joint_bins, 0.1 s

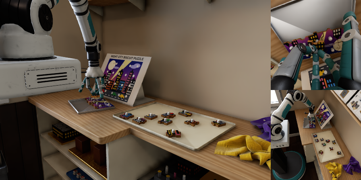R joints -46 53 86 0 41 36, 480 433 72, 0 -1 -100, 98 18 0, 7, tips 0 -11 146, 96 -31 142, 7 9 146, -7 10 146, -92 -30 144. Torso joints 776. Base. Camera -81 -649 371, 60 77 -23, 79 -62 0

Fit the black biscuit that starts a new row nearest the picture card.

120 135 114 129 135 126 0 128 128 128 128 128 128 128 128 128 128 128 128 128 128 128 128 128 128 128
